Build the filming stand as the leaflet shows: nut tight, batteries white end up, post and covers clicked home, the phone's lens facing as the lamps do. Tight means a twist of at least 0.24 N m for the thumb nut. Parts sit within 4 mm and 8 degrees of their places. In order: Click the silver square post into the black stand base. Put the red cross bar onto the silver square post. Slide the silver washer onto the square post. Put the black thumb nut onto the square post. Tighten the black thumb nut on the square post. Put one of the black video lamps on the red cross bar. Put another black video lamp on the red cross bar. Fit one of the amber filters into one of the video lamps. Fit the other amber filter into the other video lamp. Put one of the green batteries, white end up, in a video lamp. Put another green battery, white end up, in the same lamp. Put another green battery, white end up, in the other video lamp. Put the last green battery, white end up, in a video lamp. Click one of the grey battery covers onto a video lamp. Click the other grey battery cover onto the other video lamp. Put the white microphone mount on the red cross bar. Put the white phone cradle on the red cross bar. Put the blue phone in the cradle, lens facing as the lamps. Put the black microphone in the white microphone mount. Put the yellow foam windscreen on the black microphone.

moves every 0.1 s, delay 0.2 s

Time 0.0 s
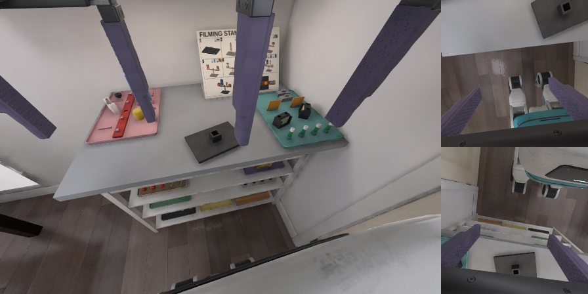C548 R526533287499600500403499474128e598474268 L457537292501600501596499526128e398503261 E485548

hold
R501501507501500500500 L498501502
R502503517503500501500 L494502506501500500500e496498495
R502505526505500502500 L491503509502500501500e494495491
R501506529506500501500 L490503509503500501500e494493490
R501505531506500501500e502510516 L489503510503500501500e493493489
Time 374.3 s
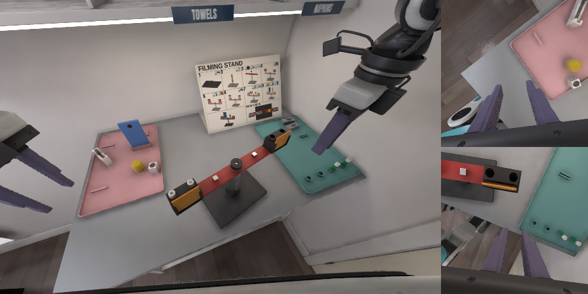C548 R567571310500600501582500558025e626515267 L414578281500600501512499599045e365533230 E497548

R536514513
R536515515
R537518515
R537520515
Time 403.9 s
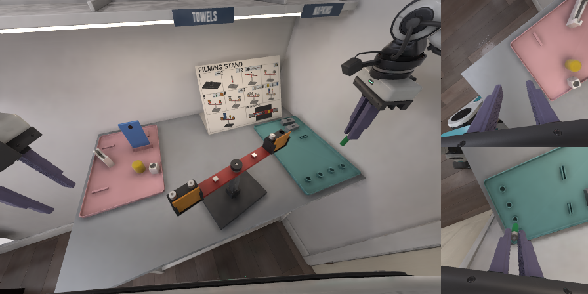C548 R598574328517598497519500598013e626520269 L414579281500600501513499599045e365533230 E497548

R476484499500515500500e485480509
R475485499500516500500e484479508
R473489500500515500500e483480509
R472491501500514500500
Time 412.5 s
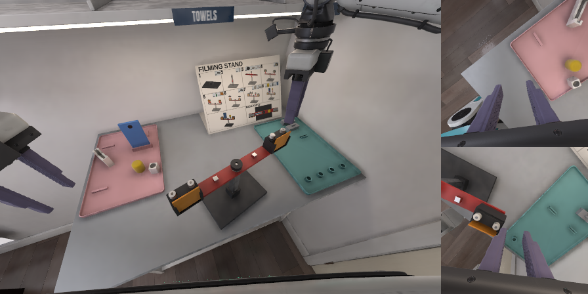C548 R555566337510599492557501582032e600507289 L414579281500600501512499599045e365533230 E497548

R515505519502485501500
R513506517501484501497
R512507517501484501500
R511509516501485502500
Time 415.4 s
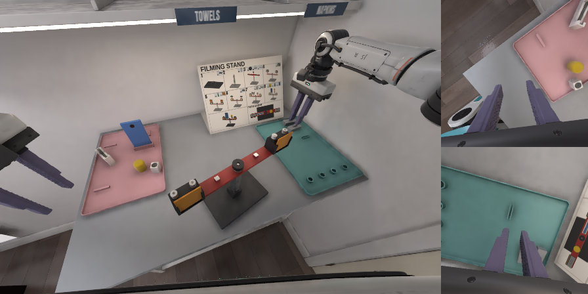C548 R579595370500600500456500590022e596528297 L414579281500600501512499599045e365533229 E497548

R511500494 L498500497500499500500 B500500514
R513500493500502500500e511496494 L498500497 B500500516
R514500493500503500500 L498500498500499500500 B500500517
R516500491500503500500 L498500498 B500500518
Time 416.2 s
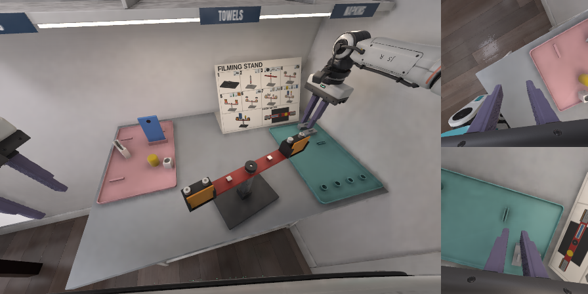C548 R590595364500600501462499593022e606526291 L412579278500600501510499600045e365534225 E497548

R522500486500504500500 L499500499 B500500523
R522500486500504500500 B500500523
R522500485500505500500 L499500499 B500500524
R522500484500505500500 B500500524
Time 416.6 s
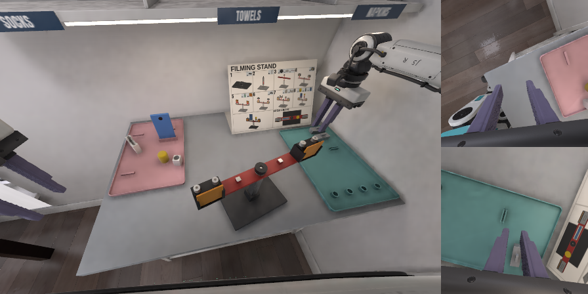C548 R600595358500600500468499595022e614526285 L412579278500600501509499600045e365534224 E497548

R522500483499504500500 B500500523
R522500483499504500500 B500500523
R522500483500505500500 B500500523
R521500483500505500500 L500500501 B500500522
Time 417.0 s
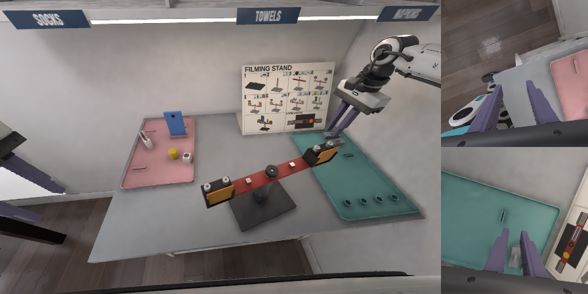C548 R609595351500600500475500597022e621527278 L411579278500600501509499600045e365534224 E497548

R521500483500504500500 L501500501 B500500521
R520501483500504500500 L501500501 B500500520
R519500483500504500500 L501500501 B500500519
R517500483499504500500 L501500501 B500500518
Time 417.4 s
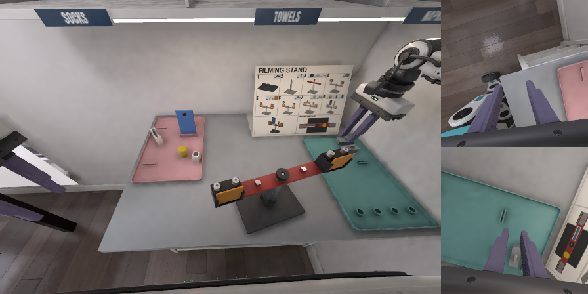C548 R619595344500600501481499598022e627528270 L412579278500600501509499600045e365534224 E497548

R516500484499504500500 L501500502500501500500 B500500516
R515500485500504500500 L501500502 B500500515
R514500486500503500500 L502500502 B500500513
R512500487500503500500 L502500502 B500500512
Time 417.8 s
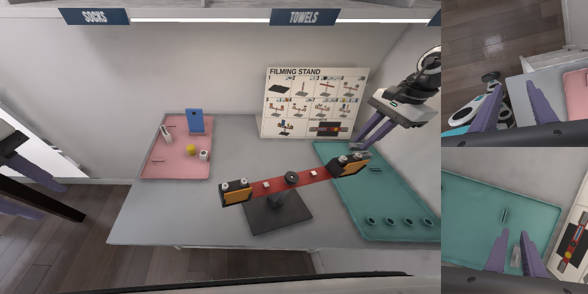C548 R627595336500600500488500599022e632529262 L412579278500600501509499600045e365534225 E497548

R511500489500503500500 L502500503500501500500 B500500510
R510500490 L502500503 B500500508
R508500491500501500500 L502500503500501500500 B500500505
R507500492500502500500 L502500502 B500500504
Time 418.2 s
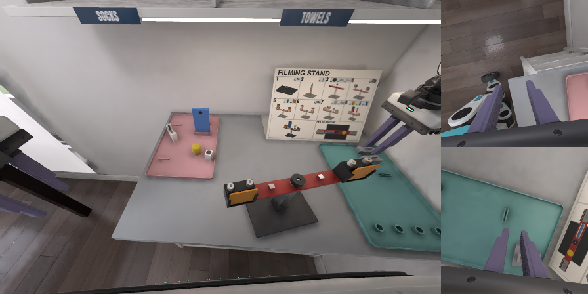C548 R632595331500600501493499600022e635530256 L413579279500600501510499599045e365534227 E497548

R505500494 L502500502500501500500
R503500496499501500500 L502500503
R503500497 L502500503500501500500
R502500498
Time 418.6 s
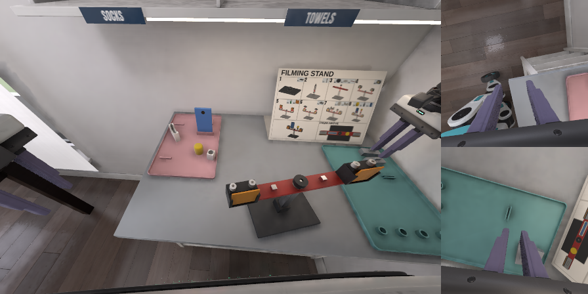C548 R635595327500600501495499600022e636531252 L414579281500600501512499599045e365533228 E497548

hold
hold
L500500500
hold
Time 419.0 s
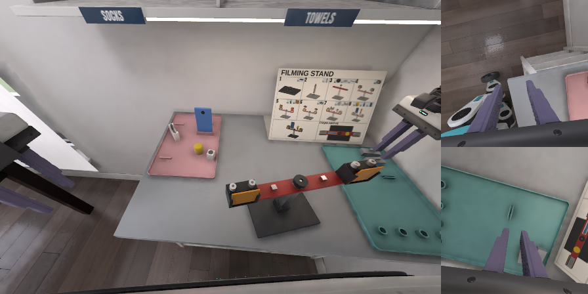C548 R636595326500600500495500600022e636531252 L414579281500600501513499599045e365533230 E497548

hold
E495499
E477497
E449493
E426490
E421489
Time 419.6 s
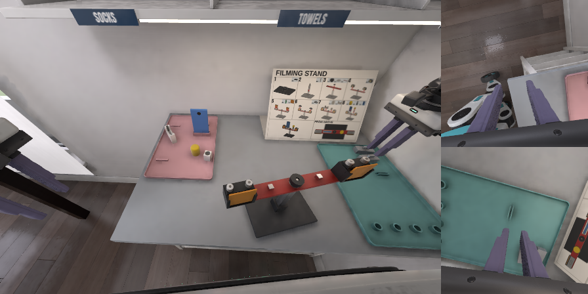C547 R631595333500600500490500599022e635531259 L412579277500600501507499600045e365534222 E494548

E440492
hold
hold
hold
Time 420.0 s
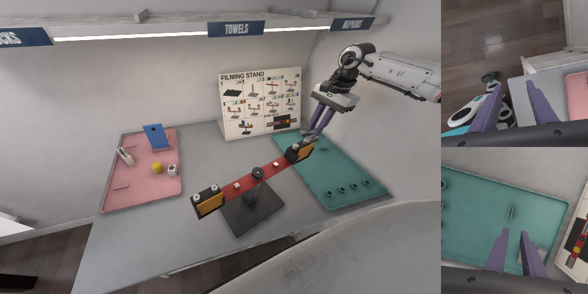C545 R594596366500600500461500592022e620532297 L402580247500600501477499597045e374534181 E477545

hold
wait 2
R501500501
R508502508
R516504516
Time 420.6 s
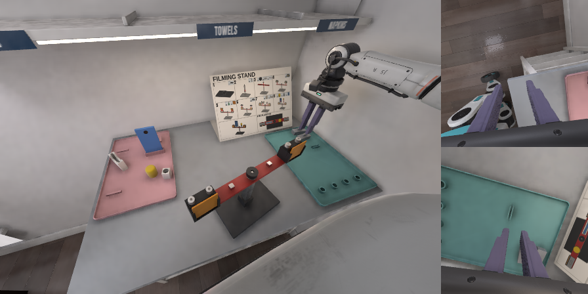C545 R590596369500600500458500591022e618532300 L401580244500600501474499597045e375534178 E475545

R520507519
R521509520
R519513521501501500500
R517517521
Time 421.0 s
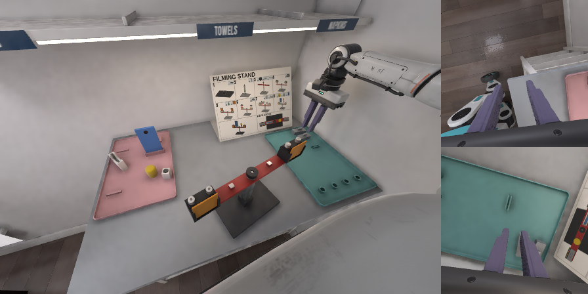C545 R596598374500600499458500591022e615532303 L401580244500600501474499597045e375534178 E475545

R514518519
R511518516
R507520513
R505520509
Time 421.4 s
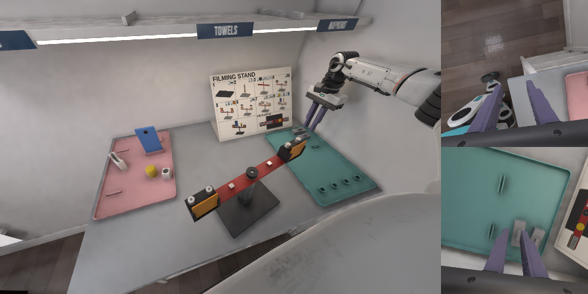C545 R603605383499600500459500591022e609534309 L401580244499600501474499597045e375534178 E475545

R503512505
R501504502
hold
hold
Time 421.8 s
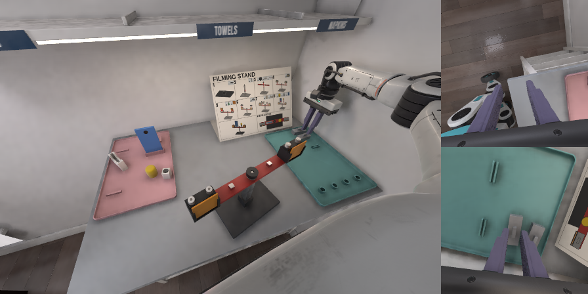C545 R606612387499600500459500591022e604537313 L401580244499600501474499597045e375534177 E475545

hold
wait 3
R500501499
R500502498
R501503499
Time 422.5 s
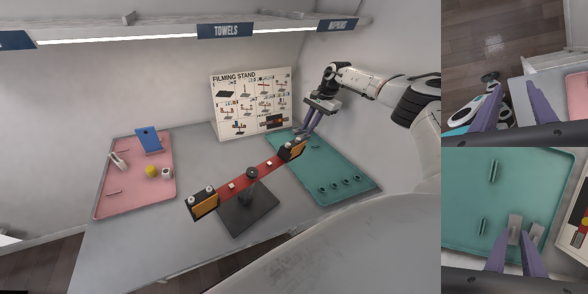C545 R606612387500600500459499591022e604537313 L401580244500600501474499597045e375534178 E475545

R501504500
R500504500
R500504499500501500500
R500504499
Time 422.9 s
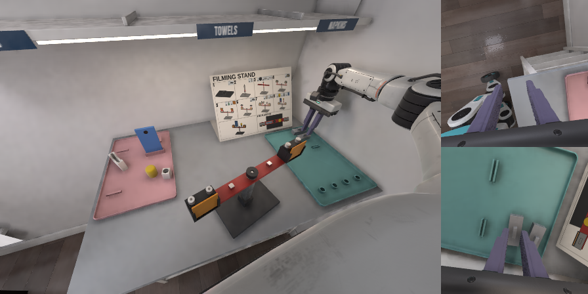C545 R606614387500600500459499591022e604537313 L401580244500600501474499597045e375534178 E475545

R500504500
R500504500
R500503500
R500503500
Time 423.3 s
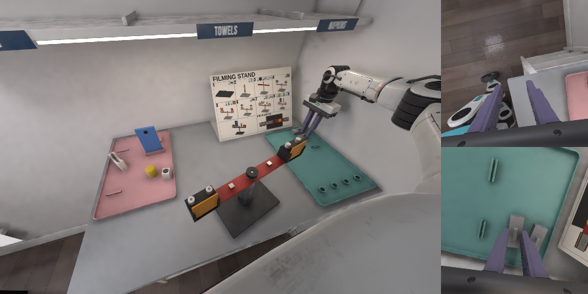C545 R606615387500600500460500592022e604538313 L401580244500600501474499597045e375534178 E475545

R499504500
R499504500
R500504500
R501504499
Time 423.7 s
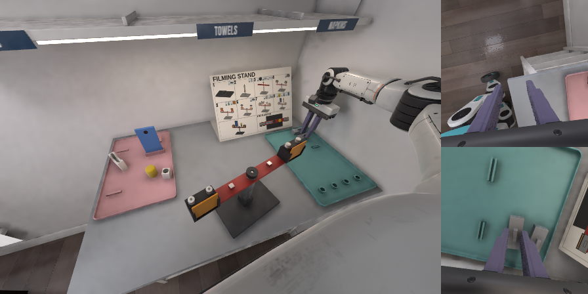C545 R606617387500600500460499592022e604538313 L401580244500600501474499597045e375534178 E475545

R501503499
hold
hold
hold
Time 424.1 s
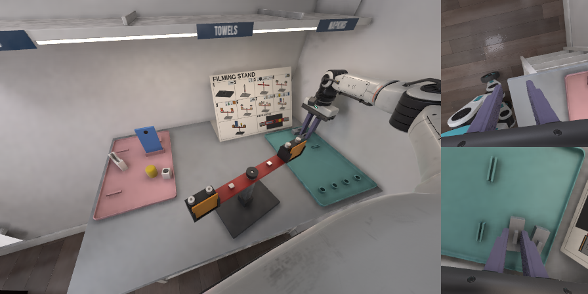C545 R606619386500600500460500592022e604539313 L401580244500600501474499597045e375534178 E475545

R500500501500500500478
hold
hold
hold
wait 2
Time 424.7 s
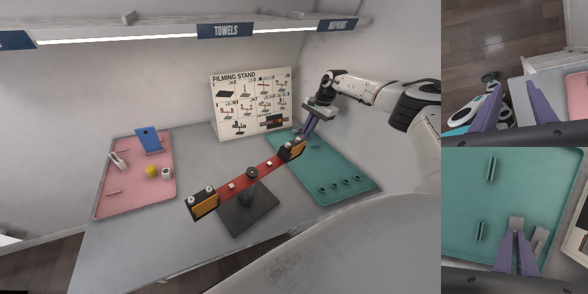C545 R606619387500600500460500592007e604539313 L401580244500600501474499597045e375534178 E475545

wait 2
R500494500
R500487500
R500483499
R499482498
R497481497
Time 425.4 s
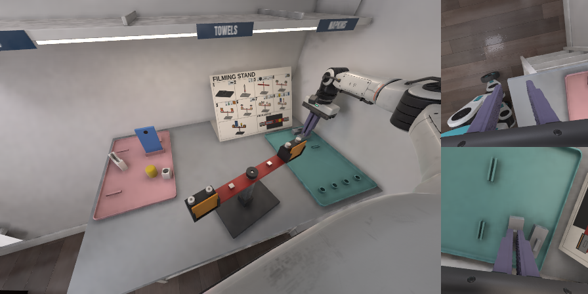C545 R606616387500600501460499592007e604538312 L401580244500600501474499597045e375534178 E475545

R495480495
R494480492
R493482491
R492485491
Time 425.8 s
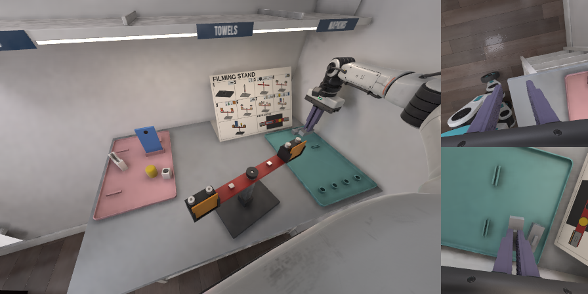C545 R605607385500600501460499592007e607535310 L401580244500600501474499597045e375534178 E475545

R492487492
R496493494
R499498498
hold
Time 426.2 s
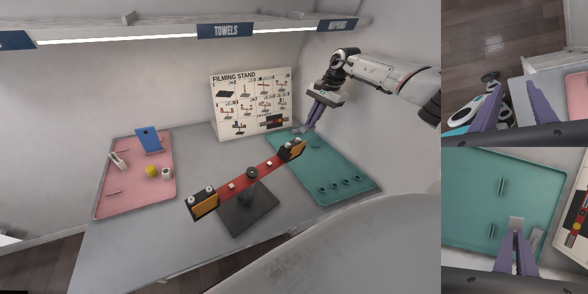C545 R602600381500600501460499592007e611533307 L401580244500600501474499597045e375534178 E475545

hold
hold
R493494495
R486488491500499500500
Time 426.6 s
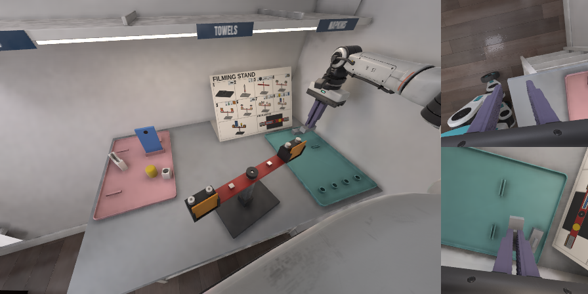C545 R601600381499600500460499592007e611533307 L401580244500600501474499597045e375534178 E475545

R483485489e506493493
R481485488
R479485487499499500500
R478484487
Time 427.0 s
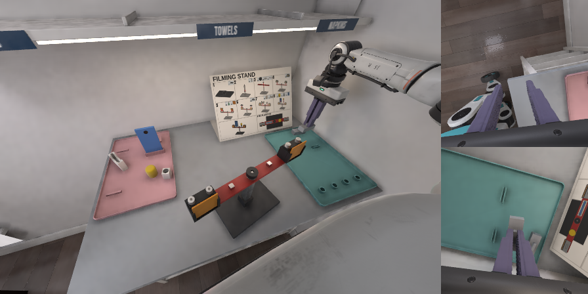C545 R596596378500600501459499591007e613531305 L401580244500600501474499597045e375534178 E475545

R477483486500499500500
R476482484
R475482482
R475483482499499501500
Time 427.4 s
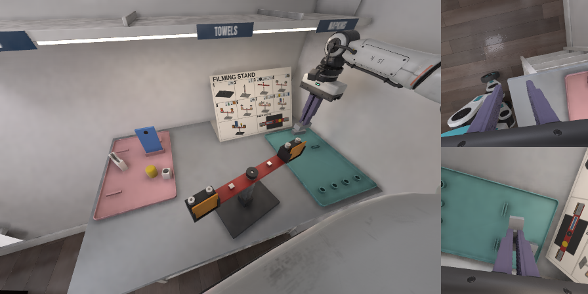C545 R587589372500600501458499591007e615530303 L401580244500600501474499597045e375534178 E475545

R473484482
R472485481499499500500
R472485480499498500500
R471486478
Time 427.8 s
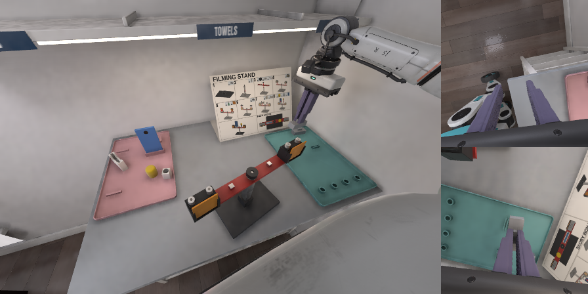C545 R574580363500600501457499590007e615528303 L401580244499600501474499597045e375534178 E475545

R471486478500499500500e496492502
R471486477500498500500
R470485476
R468486476499498501500
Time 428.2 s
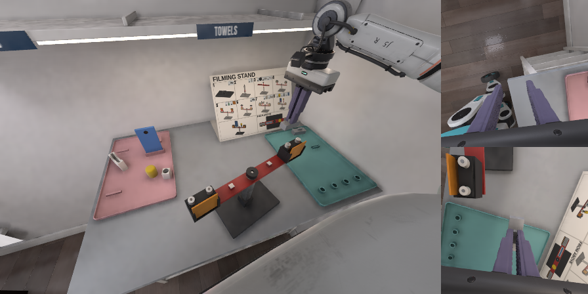C545 R563574354500600501455499589007e614526303 L401580244499600501474499597045e375534178 E475545

R468487476
R468486476499498500500
R468486476e486485508
R468487476500498501500
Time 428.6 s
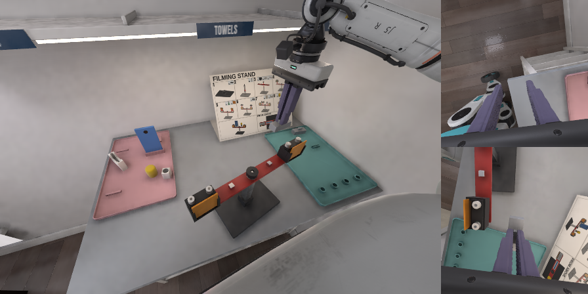C545 R549568344500600501453499588007e610522306 L401580244499600501474499597045e375534178 E475545

R469490474
R469494473499499500500
R469496474499498500500
R469498474
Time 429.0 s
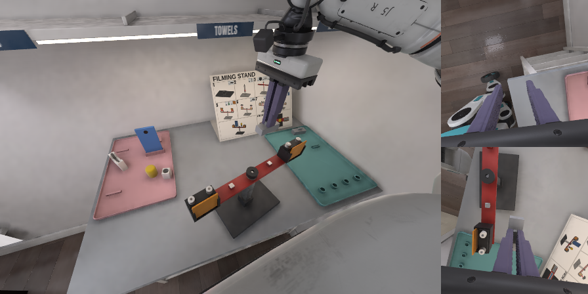C545 R535563333500600501450499587007e603516310 L401580244499600501474499597045e375534178 E475545

R470498474500498501500e480487507
R472499474
R474500472499499501500
R475501470499499500500
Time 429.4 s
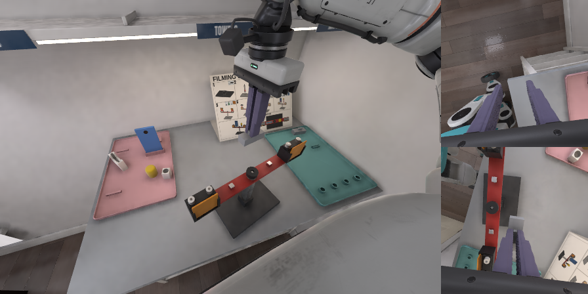C545 R522561321500600501448499586007e593511314 L401580244499600501474499597045e375534178 E475545

R475501469
R476501470500499501500e476487502
R477500471
R478499472499499501500
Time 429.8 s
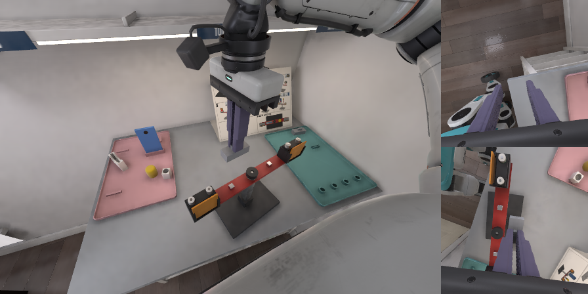C545 R510562308501600501447500585007e582506317 L401580244499600501474499597045e375534178 E475545

R480499475499498500500
R482500477
R485501478
R486502479e482491496
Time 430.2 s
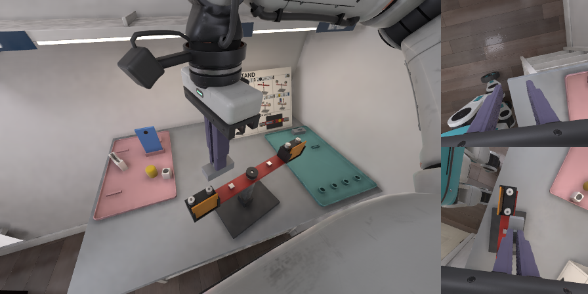C545 R501562296500600501445499584007e571501317 L401580244499600501474499597045e375534178 E475545

R487506481
R489510484
R493508491
R498503497
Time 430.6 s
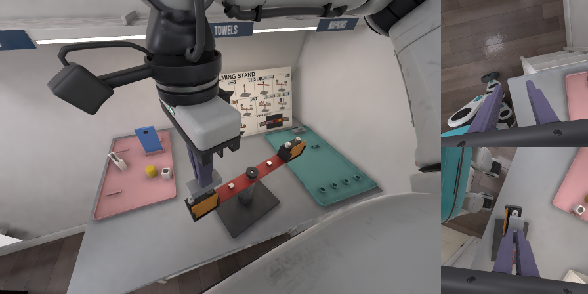C545 R494563287500600501445499584007e562497316 L401580244499600501474499597045e375534178 E475545

hold
hold
R500500500500499500500
hold
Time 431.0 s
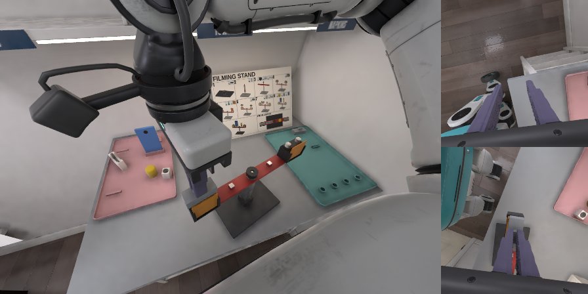C545 R492565284500600500445500584007e560497316 L401580244499600501474499597045e375534178 E475545

hold
R500500501
R500501502
hold
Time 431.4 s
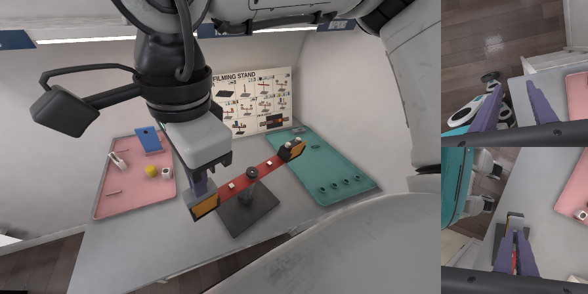C545 R493565284500600500444500583007e560497316 L401580244500600501474499597045e375534178 E475545

R500502501
R500502501
R500502501500501500500
R500502501
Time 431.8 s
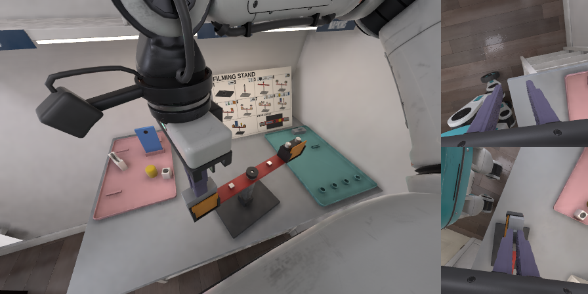C545 R493565285500600500444500583007e560498316 L401580244500600501474499597045e375534178 E475545

R499502501
hold
hold
R500500500
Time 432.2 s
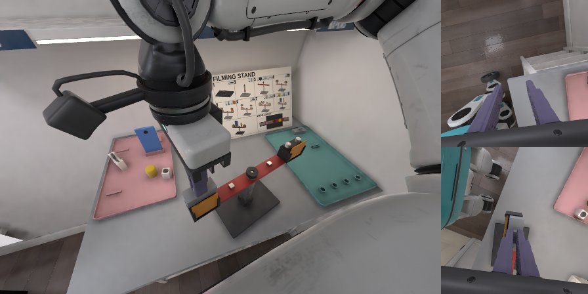C545 R492566285500600500445500584007e560498316 L401580244500600501474499597045e375534178 E475545

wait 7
R500501500
R500502500
hold
R500501500
R500501500
R500502500
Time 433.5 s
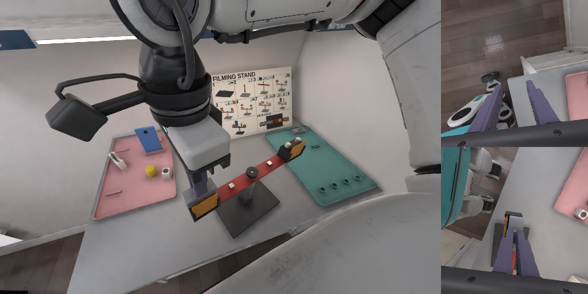C545 R492567285500600500445500584007e560498316 L401580244500600501474499597045e375534178 E475545

hold
R500502501
hold
R500502500
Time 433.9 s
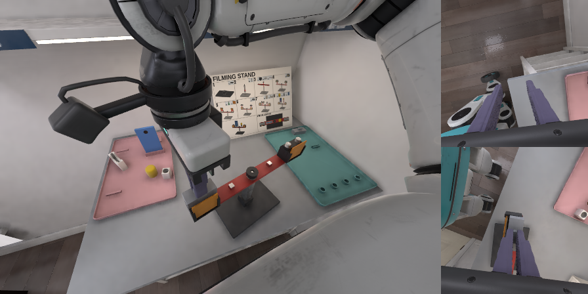C545 R492567285500600500445500584007e560499317 L401580244500600501474499597045e375534178 E475545

hold
R500502500
R500503500
R500500500
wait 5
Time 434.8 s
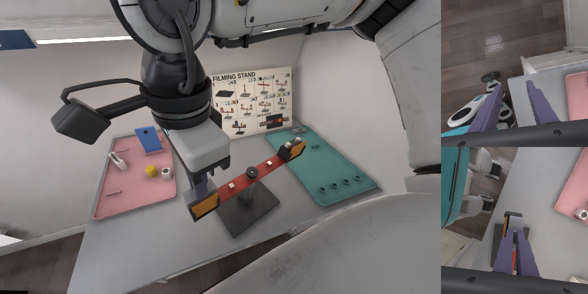C545 R492568285500600500445500584007e560499317 L401580244500600501474499597045e375534178 E475545

hold
hold
R500501499
hold
R500500499
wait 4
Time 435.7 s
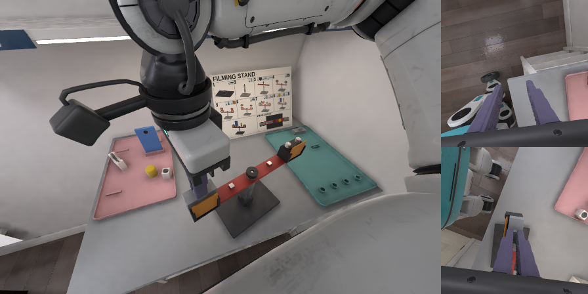C545 R492568285500600500445500584007e560499317 L401580244500600501474499597045e375534178 E475545

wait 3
R500501500
R500502500
hold
R501501500
R501501499
hold
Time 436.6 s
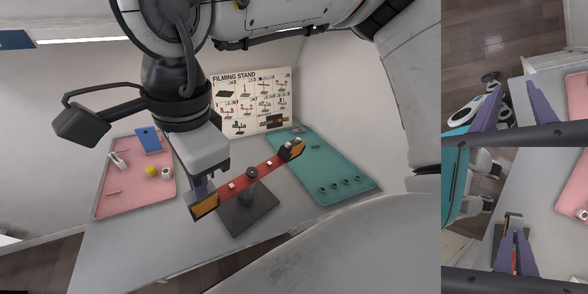C545 R492568285500600500445500584007e559499317 L401580244500600501474499597045e375534178 E475545

R500501500
hold
R500501500
R500502500
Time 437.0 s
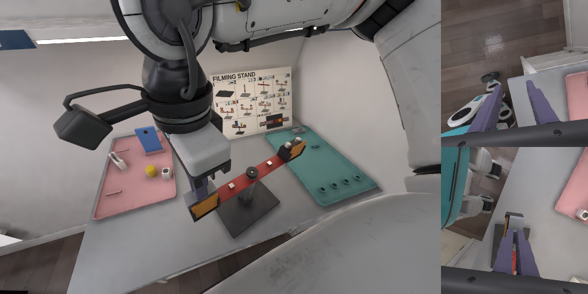C545 R492569285500600500445500584007e560499317 L401580244500600501474499597045e375534178 E475545

hold
R500502500
hold
hold
R500502499
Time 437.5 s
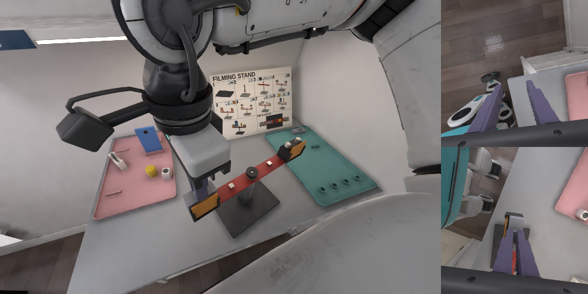C545 R492569285500600500445500584007e559499317 L401580244500600501474499597045e375534178 E475545

R500503499
hold
R500504499
hold
R500500500500500500500
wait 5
R500500499
hold
hold
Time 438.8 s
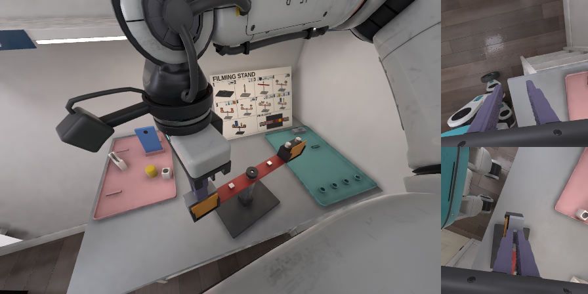C545 R492569285500600501445499584007e559499317 L401580244500600501474499597045e375534178 E475545

R500499500
hold
R500498500
hold
hold
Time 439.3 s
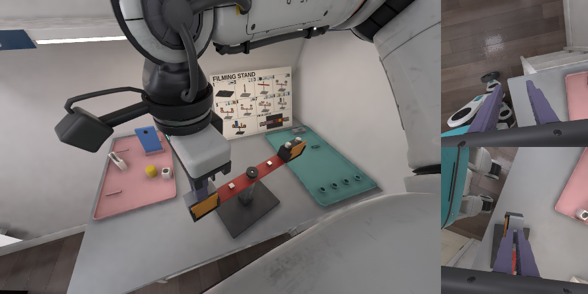C545 R492569285500600501445499584007e559499317 L401580244500600501474499597045e375534178 E475545

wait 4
R500500500500500500514
R500500500500500500513
hold
hold
hold
